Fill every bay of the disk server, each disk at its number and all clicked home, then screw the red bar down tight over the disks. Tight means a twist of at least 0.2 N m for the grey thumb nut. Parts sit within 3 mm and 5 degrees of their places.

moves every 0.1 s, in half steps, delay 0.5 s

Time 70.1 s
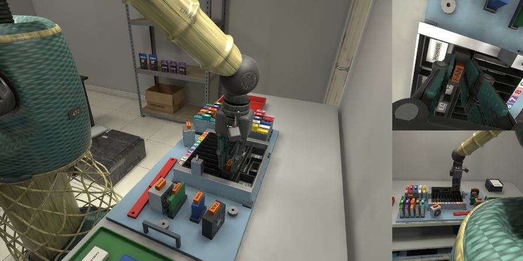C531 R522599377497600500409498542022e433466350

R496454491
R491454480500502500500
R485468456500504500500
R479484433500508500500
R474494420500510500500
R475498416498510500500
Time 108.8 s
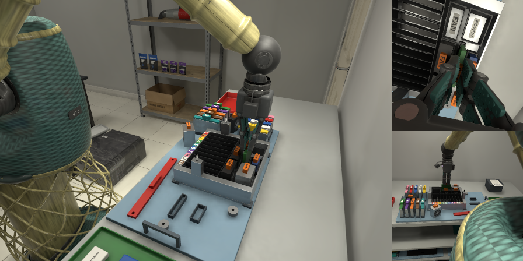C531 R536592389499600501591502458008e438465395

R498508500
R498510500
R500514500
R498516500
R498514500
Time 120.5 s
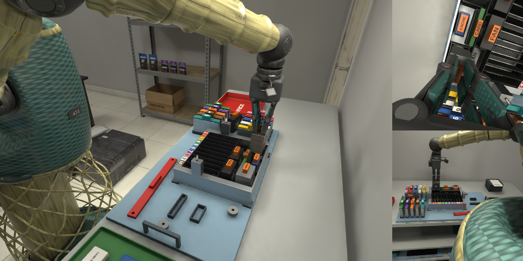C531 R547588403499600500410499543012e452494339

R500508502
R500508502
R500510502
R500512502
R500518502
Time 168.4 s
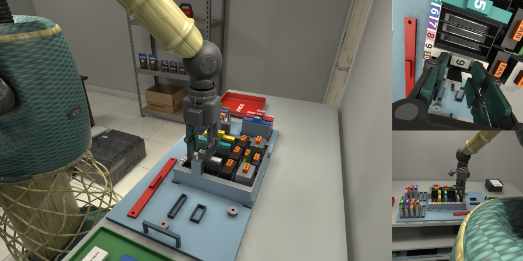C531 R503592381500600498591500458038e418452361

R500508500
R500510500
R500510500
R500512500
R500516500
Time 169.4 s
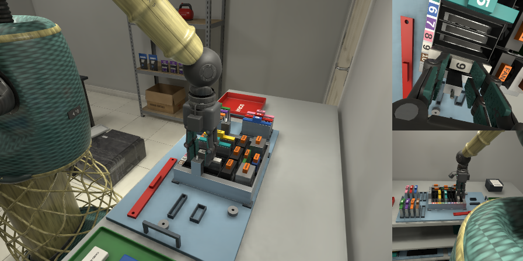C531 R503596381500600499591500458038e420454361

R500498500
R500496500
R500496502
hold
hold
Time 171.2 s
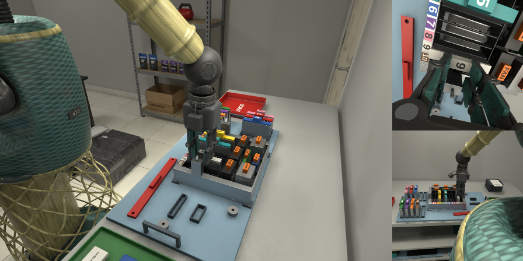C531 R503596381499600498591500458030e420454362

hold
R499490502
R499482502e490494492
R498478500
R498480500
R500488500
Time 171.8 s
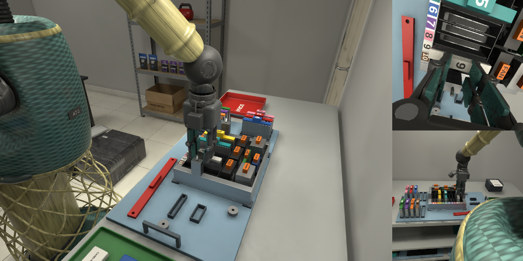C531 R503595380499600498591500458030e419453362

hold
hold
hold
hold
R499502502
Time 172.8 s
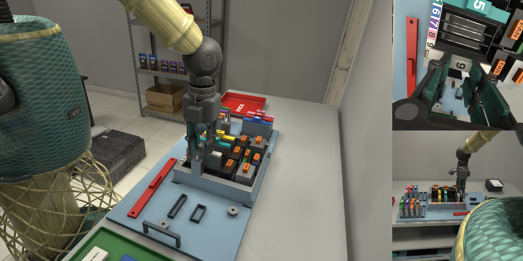C531 R503591381500600498591499458030e417452361

R500508500
R498508500
R498508500
R500510500
R500510502
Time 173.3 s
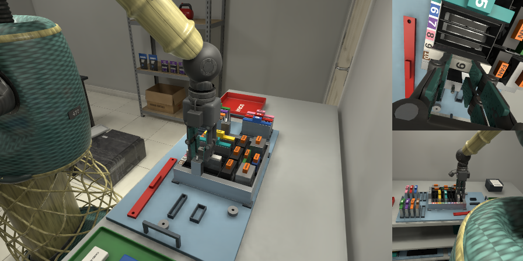C531 R503594380500600498591500458030e419453361

R498514500
R498514500
hold
hold
R498508500
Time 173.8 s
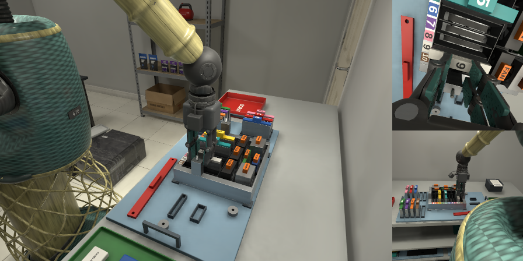C531 R503596381500600498591499458030e420453362

R498502500e501504496
R498498500e499502496
R498494500
R498492500
hold
hold
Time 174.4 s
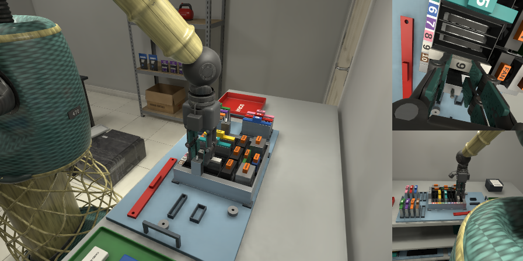C531 R503596381500600498591499458030e420453362

R498496500500500500515
R498500500500500500508
hold
hold
hold
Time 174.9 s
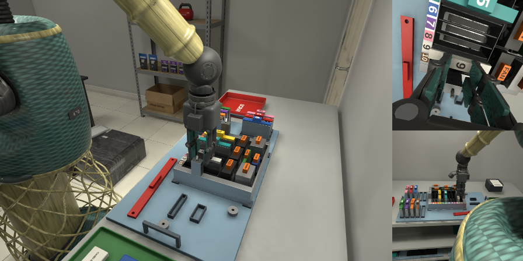C531 R503596381500600498591499458030e420454362

hold
hold
R500484500
R500468500500500500486
R500452502
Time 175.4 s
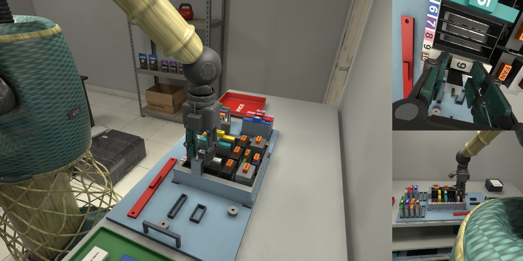C531 R503596381500600498591499458038e420453362

R506448500e475486490
R531458490
R556474478
R576490473502500501500
R582498473e550538477
R582502473502500500500e550540479
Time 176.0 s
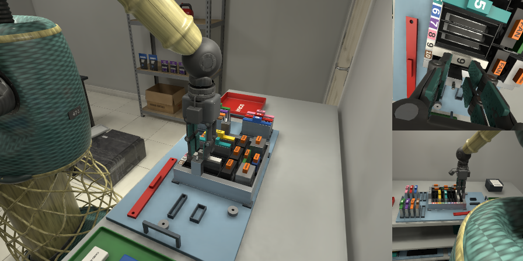C531 R503589381500600498591499457024e416451361

R576508473e548540484
R557526482e545538489
R534546489
R515552494501500498500
R503548497
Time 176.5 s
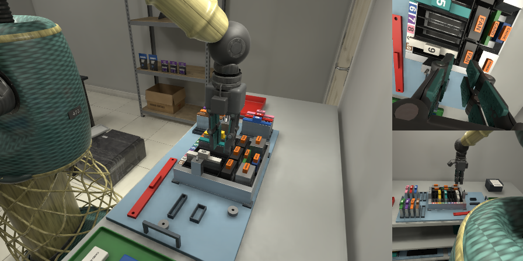C531 R518583375499600499591501458024e422456357

R498538500
R499528502
R500514502
hold
hold
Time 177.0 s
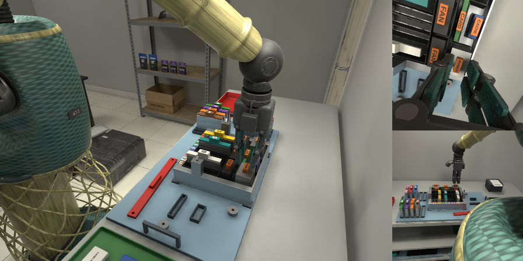C531 R532591370499600500591501458024e434466354

R498498500500500500476
hold
hold
hold
hold
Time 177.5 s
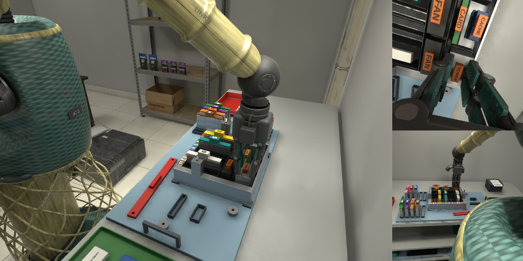C531 R532598370500600501591500458024e437468354

hold
R500498500
R500494500
R500492502
R500490502
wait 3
R500494502500500498514
R500498502500500498508
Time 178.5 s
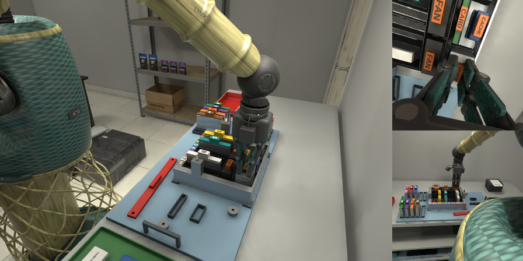C531 R531598370500600501590501457012e436468354

R498500500
hold
hold
hold
hold
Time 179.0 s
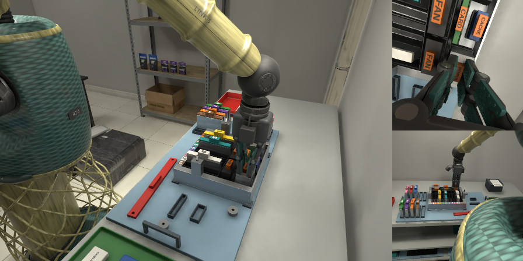C531 R532597371500600500590500457021e436468355

hold
R500484502
R501468504500500500503e486490495
R498462517
R494468534
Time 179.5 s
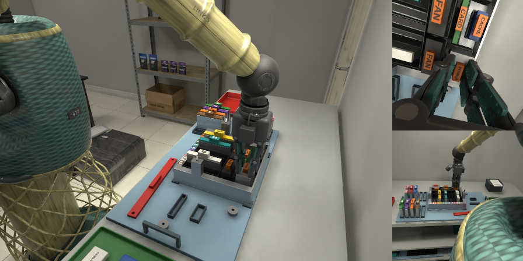C531 R531597370500600500591500457020e436468355

R492480558500500500495
R490492577e500488541
R490502575e506494540
R493510564e509498537
R498524540e514508523
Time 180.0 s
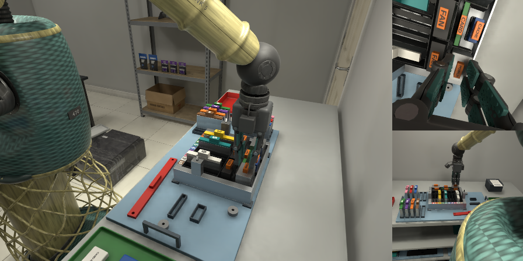C531 R531591373500600500591500457023e434466355

R499536519e519516512
R501538504e519516501
R502528500
R500514500
hold
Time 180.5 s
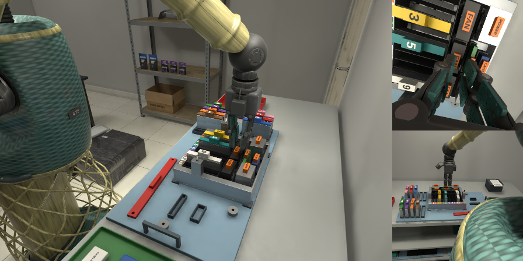C531 R529591391500600500591500458018e434463366

hold
R498500500500500500482
hold
hold
hold
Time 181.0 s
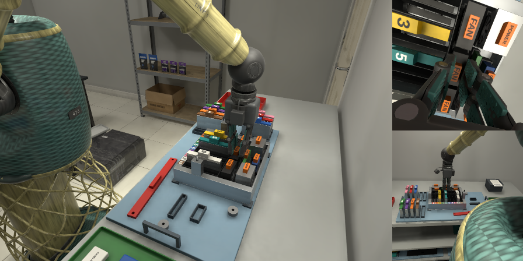C531 R529598392500600500591500458018e438466367

hold
hold
R500498500
R500496500
R498494500
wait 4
R500496500500500500514
R500500500500500500506
hold
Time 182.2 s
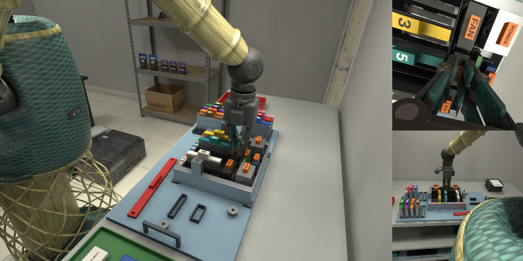C531 R529598392500600500591500458012e438466367

hold
hold
R498500500
hold
hold
hold
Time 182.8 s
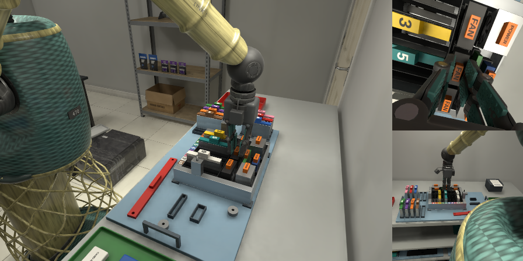C531 R529598392501600500591500458018e438466367

hold
R500484500
R500468500500500500506
R508458506
R520458514
R544476528e520516514
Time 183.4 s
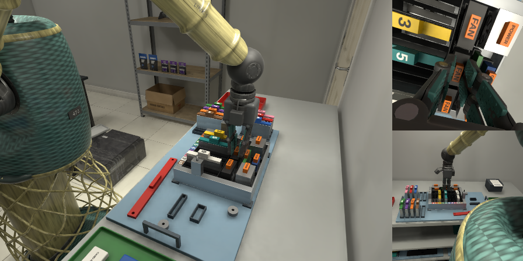C531 R529598392500600500591500458018e438466367

R562494540e541534523
R566504543e547540530
R559506539e542536529
R537518526500500500500e534530520
R520532514e526524512
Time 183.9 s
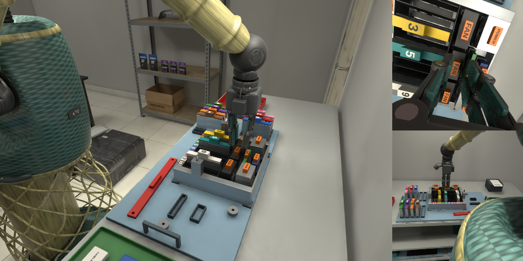C531 R532589394501600500591500458024e437465369

R508536506e516518506
R500528502e509510502
R496514501e502504500
hold
hold
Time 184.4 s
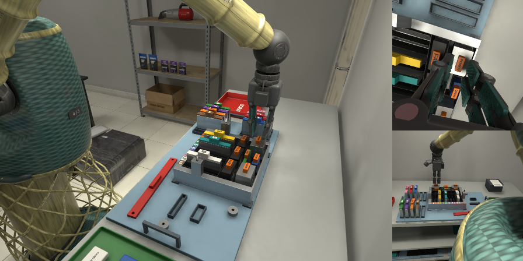C531 R546591403499600500591501458024e446473375

R500500500500500500476
R500500500
hold
hold
hold
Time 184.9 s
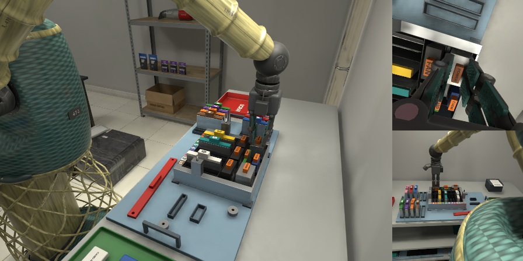C531 R547597404500600500591500458024e449476376

hold
R500498500
R500496500
R500494498
R500492498
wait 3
R500490500
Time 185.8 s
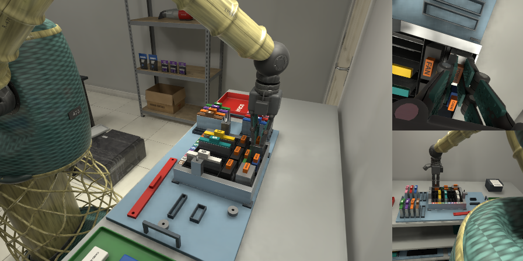C531 R547597404500600500591500458012e449476376

hold
hold
hold
hold
R500496498500500498514
R500500498500500498510
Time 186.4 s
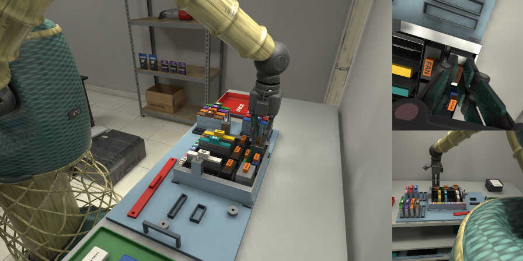C531 R547597404500600501591501458012e449476375

hold
R499506502
hold
hold
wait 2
R498484500
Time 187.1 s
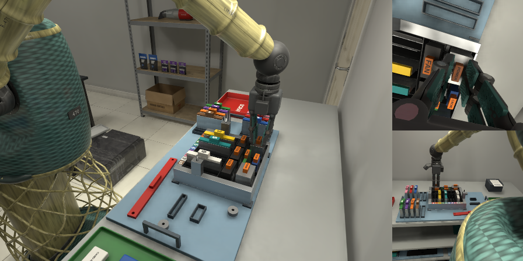C531 R547597403501600501591500458022e449476375

R498468500498500500521
R496454501497500503500
R498450509493500504500e488486517
R506460532485500506500e501496551
R510474557478500510500
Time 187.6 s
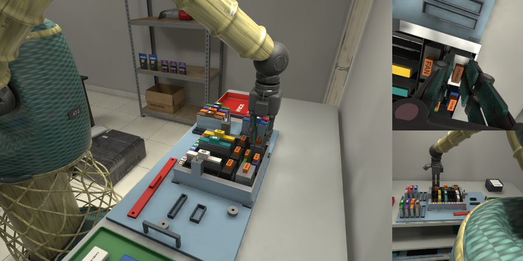C531 R547597404500600501591500458022e449476376

R513488577474500513500
R515498585472500513500e535546597
R515502585472500513500e545560563
R514502581472500513500e550570543
R512512571476500512500e550576533
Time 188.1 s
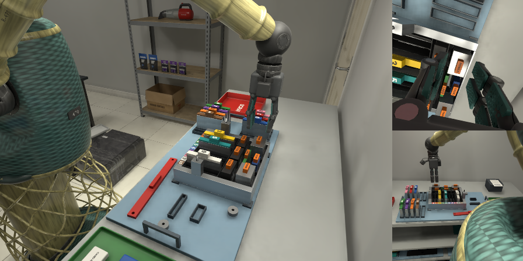C531 R548585410496599490591500458043e447473387

R510524557480500509500e544578528
R506536533485500506500e532562521
R501544514491500504500e526542504
R499536502e520528489
R500526500e511518485
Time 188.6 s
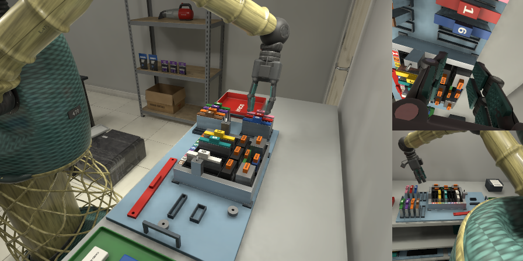C531 R551585430485593468591500458043e456485403

R498516500e506510490
Re501502496
hold
R500500500500500500460
R500500500500500500460
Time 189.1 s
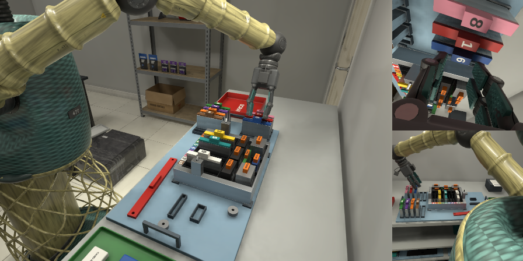C531 R552594436480589459590500457043e465500406

R500500500500500500463
hold
hold
hold
R500484502
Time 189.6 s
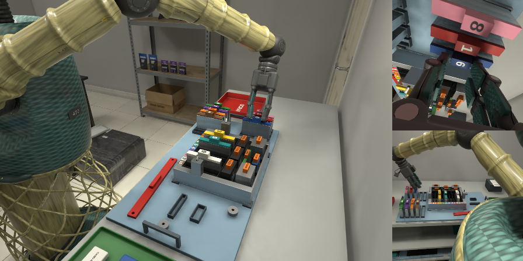C531 R552595436480589459590500457029e465501405

R500466502
R500450500
R500440498
R500428498e486474493
R500418500e484472494
R495412495e480466495
R483414490500500500500e472458488
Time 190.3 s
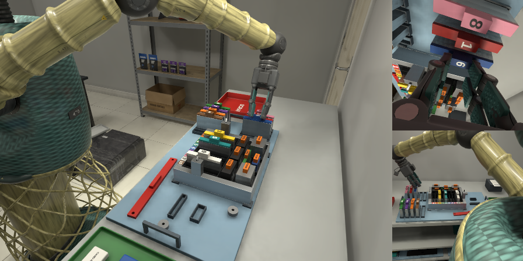C531 R552592437480589459590500457030e465500405

R461440467e463440466
R440468441e453428444
R431488431e453430436
R432498433e453440437
R432502435500502502500e454448439
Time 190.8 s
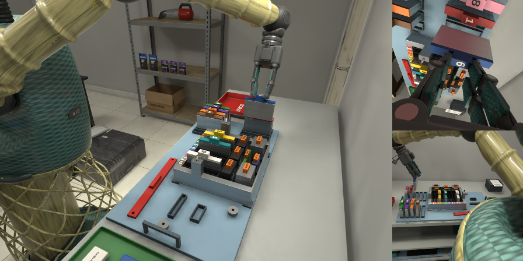C531 R552572436481589459590500457030e460492404

R434500436e454452441
R432498433e452454442
R429496431e450456440
R432498433
R434504434500502502500
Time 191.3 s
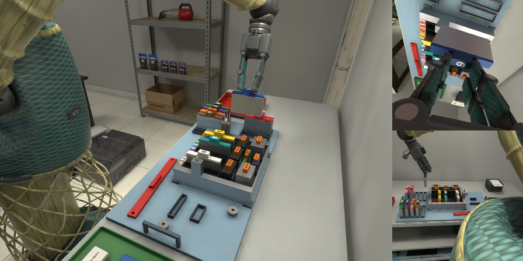C531 R537564421481589459591500458030e448474391

R448524449e471484458
R467544467500500502500e494502468
R486552485e512510489
R496550499e519514501
R499540504e517514504
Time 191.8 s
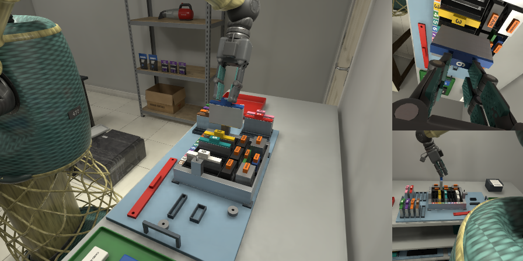C531 R518564403481589459590500457030e434461375

R500528502
R500514500
hold
hold
hold
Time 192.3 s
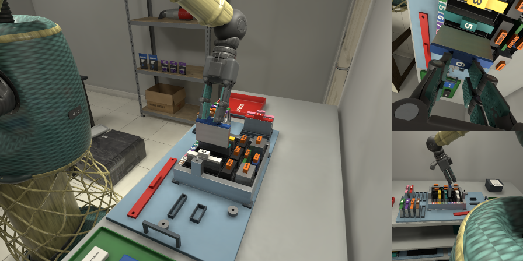C531 R510575395479589460590501457030e432461369

hold
R500502502
R500508502
R502510501
R502510501
